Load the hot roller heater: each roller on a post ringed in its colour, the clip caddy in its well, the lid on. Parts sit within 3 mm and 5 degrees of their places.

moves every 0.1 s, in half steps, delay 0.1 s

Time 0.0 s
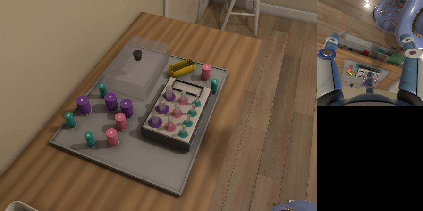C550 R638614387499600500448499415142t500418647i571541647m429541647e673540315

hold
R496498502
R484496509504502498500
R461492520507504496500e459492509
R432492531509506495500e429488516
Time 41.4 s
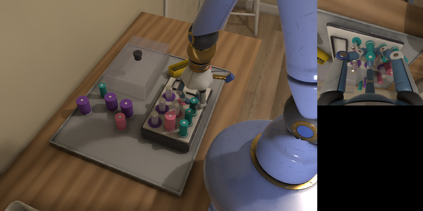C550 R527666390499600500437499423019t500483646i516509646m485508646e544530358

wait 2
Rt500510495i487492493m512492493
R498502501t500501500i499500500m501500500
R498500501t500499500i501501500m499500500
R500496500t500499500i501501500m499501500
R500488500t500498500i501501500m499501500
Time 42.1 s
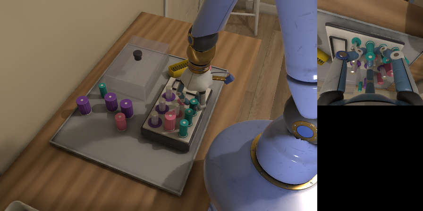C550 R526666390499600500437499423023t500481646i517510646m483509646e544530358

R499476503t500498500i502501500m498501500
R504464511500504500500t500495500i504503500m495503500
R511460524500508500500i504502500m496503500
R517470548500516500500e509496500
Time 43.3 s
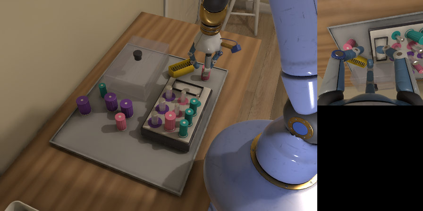C550 R539660428499600499409499458035t500475646i522512646m478513646e545539376

R526530580502526499500
R518532554502518499500
R510532531503510501500
R504520511503504501500
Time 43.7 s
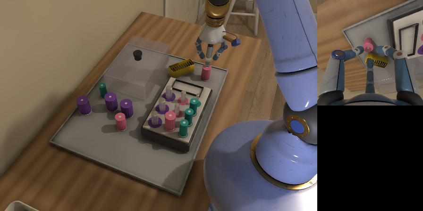C550 R544667443500600500404499473035t500475646i522512646m478513646e544548386

R500508500
hold
hold
R500500500
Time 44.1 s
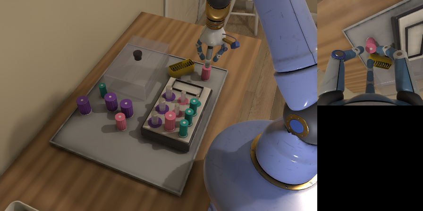C550 R544669443499600501403499474035t500475646i522512646m478513646e544548386

hold
Rt500497500i503502500m497502500
R499506498t500494500i505503500m495503500
R497514499t500495500
R499526498
R501538497
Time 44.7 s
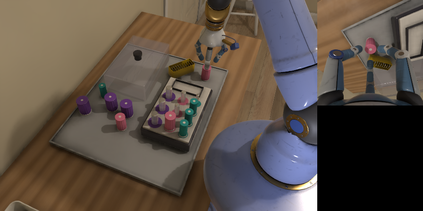C550 R544671443499600501403499474044t500469646i526515646m474515646e544550387

R501536497
R499528498
R499516498
hold
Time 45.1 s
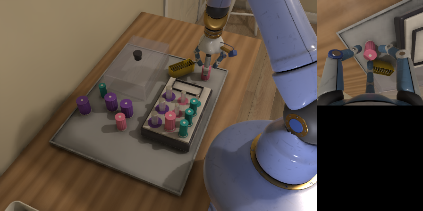C550 R544678443499600500403499474046t500469646i527515647m473516647e543553390

hold
hold
R499500503t500505500i496498500m504497500
hold
Ri496498500
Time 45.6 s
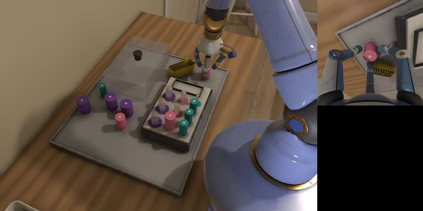C550 R544678443499600501403499474040t500473646i525514647m476514647e543554390

R500500500t500505500i496498500m504498500
Ri496498500m504498500
Rt500505500i496498500m504498500
R500498500t500505500i496497500m504498500
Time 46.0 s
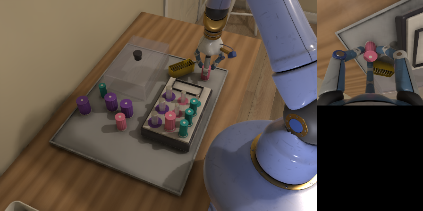C550 R544678443499600501403499474031t500477647i521512647m479512647e543554390

R501494502t500503499i495497498m505497498
R500484500t500511495i485491492m515491492
R500472500t500518490i476486485m524486485
R500460500t500521489i474485484m526485484
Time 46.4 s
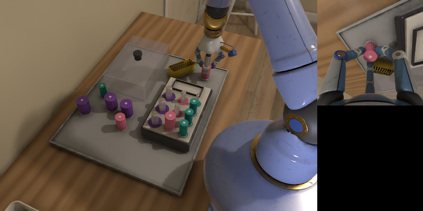C550 R544675443499600501403500474027t500479646i519511646m481511646e544552389

R499454503
R499468503t500519490
Rm524485485
hold
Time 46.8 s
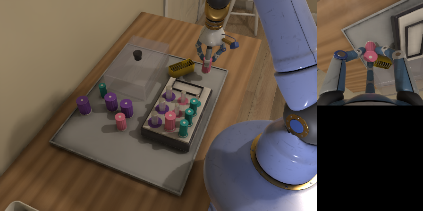C550 R544669444499600501403500474027t500479646i519511646m482511646e544548386

hold
R495490491500502500500
R488480479
R477470458500502500500
R467462440498502501500e485460444
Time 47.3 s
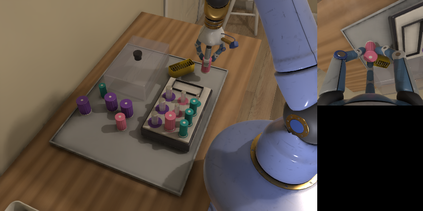C550 R542666441499600501403500475027t500479646i519511646m482511646e544544382

R457454426498504501500
R448452419499504498500
R447456417499504498500
R447462417498504501500
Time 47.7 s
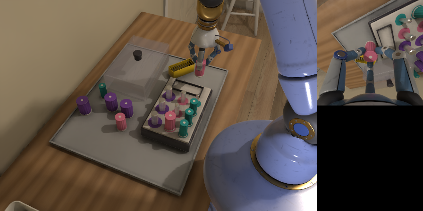C550 R532656424499600501402500478027t500480646i519511646m482511646e541534366

R452466421498504501500
R457470426497504499500
R464482440
R476496461
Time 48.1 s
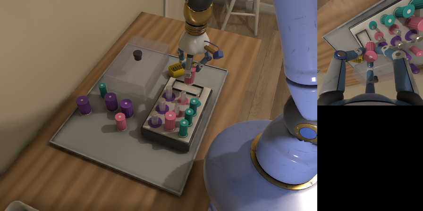C550 R522650408499600501402499481027t500480646i519511646m482511646e543529354

R489504481500502500500
R493504492i474487485
R499502498498500501500
R500500500
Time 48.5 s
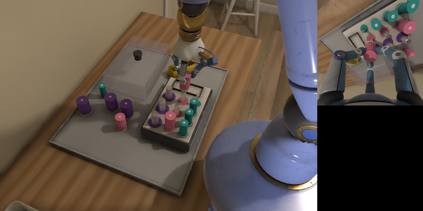C550 R520650404499600501402499482027t500480646i519511646m482511646e543529352

hold
hold
R499512498
R497524499
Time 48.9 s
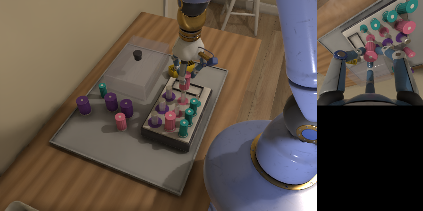C550 R520650404499600500402499482027t500480646i519511646m481511646e543529353

R497528499
R499528498
R500536500
R498542501
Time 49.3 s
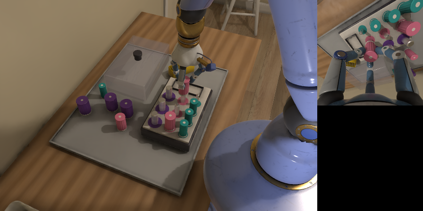C550 R519657404499600500402499482027t500480646i519511646m481511646e539532357

R498542501
R499536498
R499526498
R498514501e486508503
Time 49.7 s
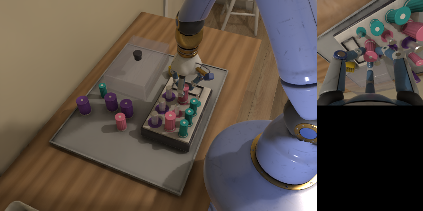C550 R519666403499600500402499482027t500479646i519511646m481510646e535536361

R498506501e490504499
Re496502500
hold
hold
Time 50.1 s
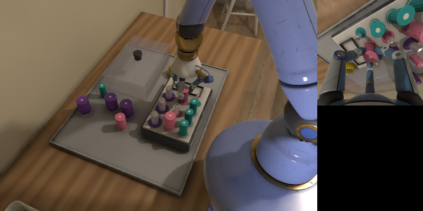C550 R519666404499600500402499482027t500479646i519511646m481510646e534536361

Rt500510496i487493494m513493494
R498506501t500501500i499500500m501500500
Rt500499500i501500500m499500500
R498502501t500499500i501501500m499501500
R498490501t500498500i501501500m498501500
R498474501i502501500m498501500
R492460498t500495500i504503500m496503500
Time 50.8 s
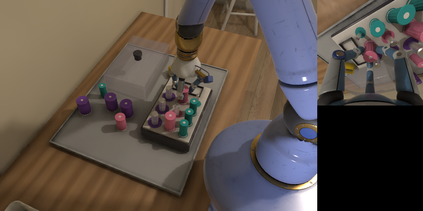C550 R519665404499600500402499482033t500476646i521513646m479511646e535535360

R480456493500498500500t500495500i504502500m496503500
R456464483500494500500
R436478476499492498500
R421494468499490498500
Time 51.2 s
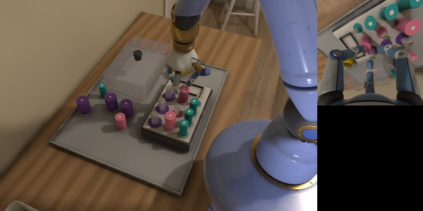C550 R512657401499600500402499479042t500471646i525515646m475514646e535532353

R409506463500490500500
R407512464500490500500
R408516466501488502500
R409518463501488502500
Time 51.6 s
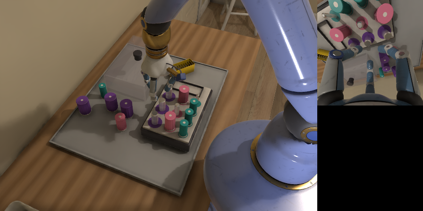C550 R493658394500600500404500471043t500471646i526515646m475514646e526537349

R409520463499490503500
R413526466498490501500
R421530473500490500500
R444532481501494502500
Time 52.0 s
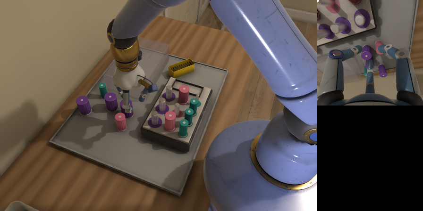C550 R473664386500600500407500464043t500471646i526515646m475514646e516545347

R469528490e475526496
R489518497499498503500
R497508499
R501502502
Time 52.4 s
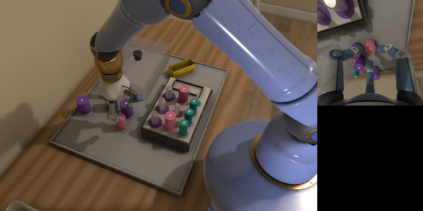C550 R467669384500600500408500461043t500471646i526515646m475514646e512549347

hold
hold
hold
R501506502t500498500i501501500m498501500
R501514502
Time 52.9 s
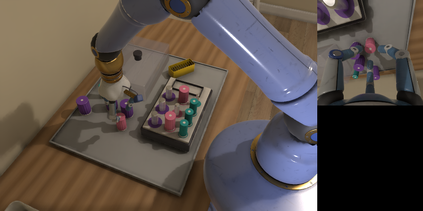C550 R467669384499600500408499461043t500471646i526515646m475515646e512549347

R503526501t500499500
R504534500
R503534501
R501528502
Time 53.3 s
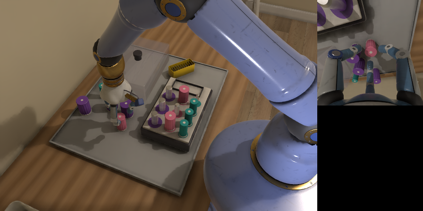C550 R468675385499600500408499461046t500469646i526516646m473515646e510553349

R501516502
hold
hold
hold
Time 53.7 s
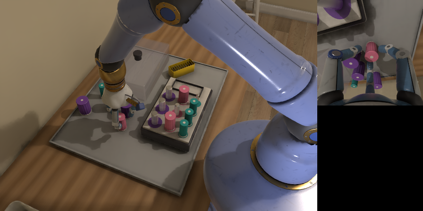C550 R468678385499600500408499461046t500469646i527516646m473516646e509554350

R497500499t500504500i496498500m503498500
R496502497
R496502497t500504500i496498500m503498500
R497500499t500504500i496497500m503498500
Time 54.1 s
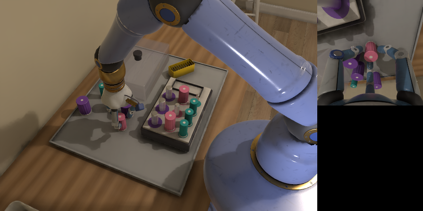C550 R467679384499600500408499461039t500473646i523514646m476514646e509554350

R498500501t500504500i496497500m503498500
Rt500504500i496497500m503498500
R500498500t500504500i496498500m503498500
R500494500t500505500i496498500m503498500
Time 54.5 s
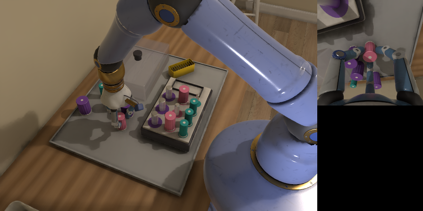C550 R467678385499600500408499461031t500477647i520511647m478512646e508555350

R501486502t500501500i499499500m501500500
R501474502t500508496i489493494m510494495
R500460500t500515492i479487487m520489489
R500456500t500521489i473484482m526485484
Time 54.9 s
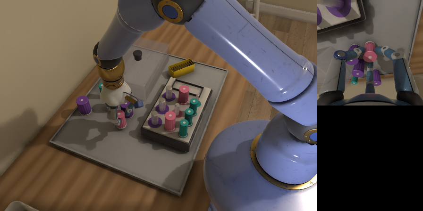C550 R467673385499600500408499461028t500479646i518511646m480511646e511551349

R500470500i475485484m525486485
hold
Rt500517492i478487487m522488488
Rt500513494i482489490m517490491
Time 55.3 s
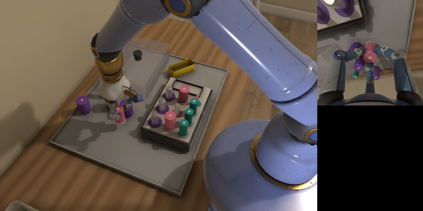C550 R467669385499600500408499461027t500479646i518510646m480511645e512549348

R502498499
R503488501
R507474501i482490490
R522460502500498500500
R538450502
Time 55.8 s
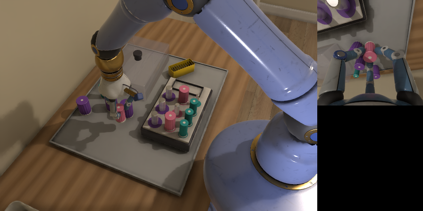C550 R468666385499600500408499461027t500479646i518510646m480511645e515546347

R556448506500496500500e546454488
R571454509500494500500t500516493i480488489m520489490
R581462510499492498500t500518491i477487486m522488487
R588466515499492498500t500520490i475485484m524486486
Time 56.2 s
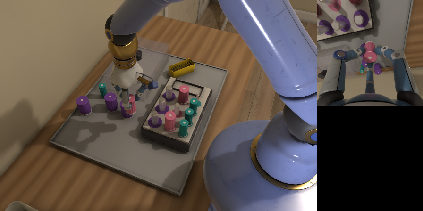C550 R481655386498600500409498458027t500479646i518510646m480511645e527535346

R593468515499492498500
R596470513501492497500
R596478513501492497500
R589490512499492498500
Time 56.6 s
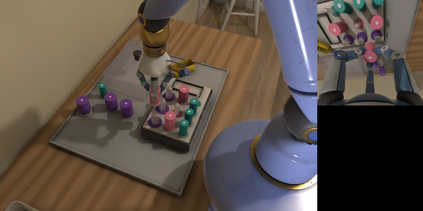C550 R501649389498600500412499452027t500479646i518510646m480511645e541527345

R561506507499494498500
R535516501
R515514498t500517492i478487487m521488488
R504508498t500513494i482490490m517490491
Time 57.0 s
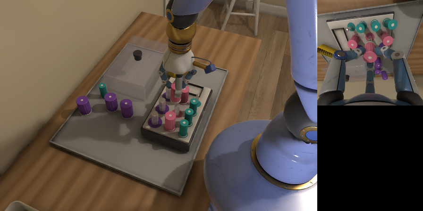C550 R513650390499600500414499449027t500479646i518510646m480511645e545526347

hold
hold
Rt500514494
hold
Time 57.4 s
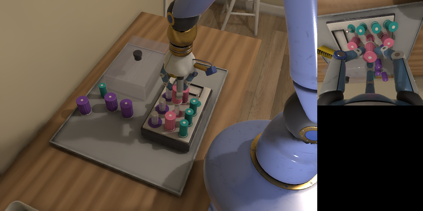C550 R513651390499600500414499449027t500479646i518510646m480511645e545526347

R500500500
R501508497
R502518495
R501524497
R500528500
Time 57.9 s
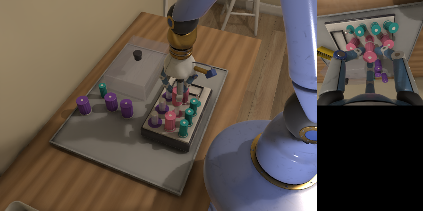C550 R513654389499600500414499449027t500479646i518510646m480511645e542528348

R500536500
R499542498
R500538500t500515493i481489489m518490490
R499534498t500517492i479488488m521488489
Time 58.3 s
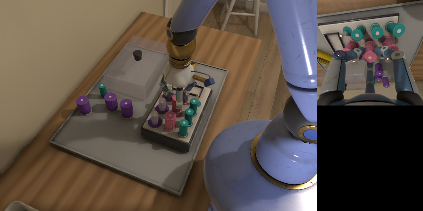C550 R513663389500600500414500449027t500479646i518510646m480511645e537531352

R501524497t500516493i480489489m519489490e482512510
R501516497t500514494i482490491m517490492e489508504
hold
Rt500516493i480489489m520489490
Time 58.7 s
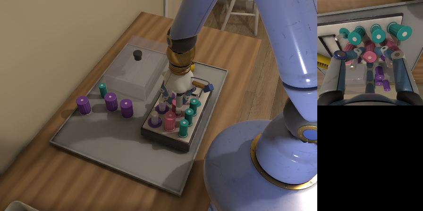C550 R514666389499600500414499449027t500478646i517510646m480511646e535533354

Rt500518491i478487487m523488487
Rt500520490i476486485m525487485
R500502500t500516493i481489490m520490490
Rt500505498i493496497m507496497
R499502498t500499500i501500500m499500500
Rt500498500i501501500m499501500
R500498500t500498500i501501500m499501500
R500488500t500498500i502501500m498501500
R499474498t500496500i506503500m496503500
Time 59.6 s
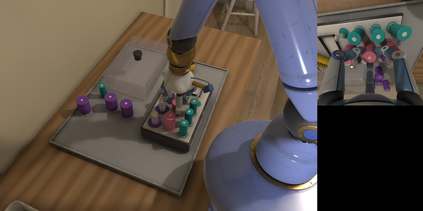C550 R513666389499600500414499449032t500475646i519511646m478512646e535533353

R488462502t500496500i506503500
R474460510
R445470517t500498500m500501500
R421486523
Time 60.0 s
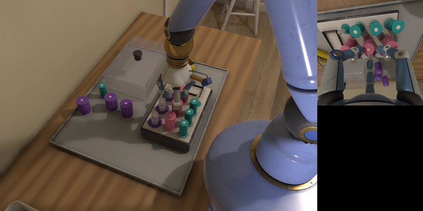C550 R509658390499600500414499449042t500471646i525514646m474514646e536531350

R407500526
R401508527
R400512526e440546511
R402516525e441550510
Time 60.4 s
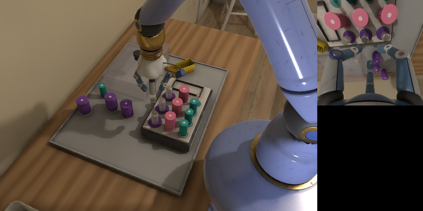C550 R489658396500600500414500449042t500471646i525514646m475515646e524539352

R404516525e446552514
R408516528e450556516
R411522529
R416530526
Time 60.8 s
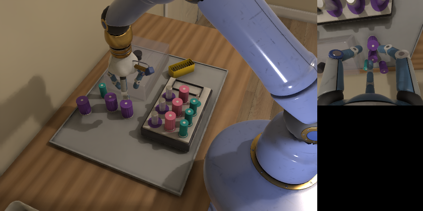C550 R469662401500600500414500449042t500470646i525514646m475515646e512552356

R440532519
R466528512
R484518509
R496508505
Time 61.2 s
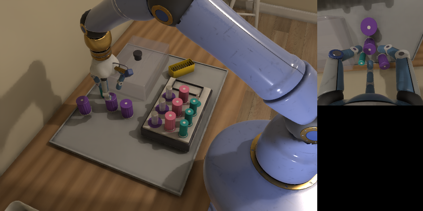C550 R457668405500600500414500449042t500470646i525514646m475515646e507562359

hold
hold
R500500500
hold
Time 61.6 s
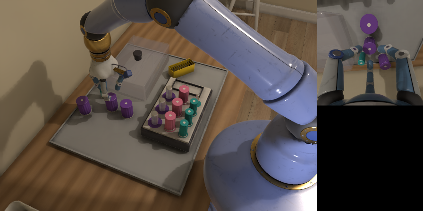C550 R457669405499600500414499449042t500470646i525514646m475515646e507562359

Rt500497500i503502500m497502500
R501506502t500494500i505503500m495503500
R501514506t500495500
R501526506
R502536504
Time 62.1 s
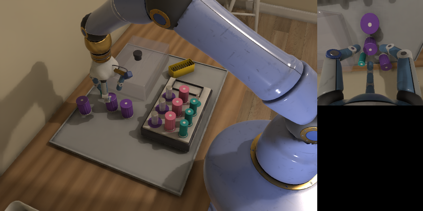C550 R457672406499600500414499449053t500465646i530517646m470517646e506564360

R500534500
R500526500
R500514500
hold
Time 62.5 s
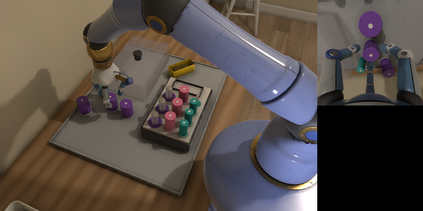C550 R457678406499600500414499449054t500465646i530517646m470517646e505567361

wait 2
R502500499t500504500i496498500m503498500
R501502497
Rt500504500
R500504500t500504500i496498500m503498500
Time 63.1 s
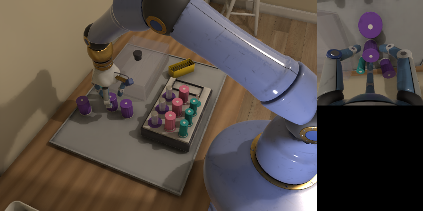C550 R457678406499600500414499449047t500468646i527516646m472516646e505567361

Rt500504500i496498500
Rt500504500i496498500m503498500
R502498499t500504500i496498500m503498501
R502494499t500504500i499499500
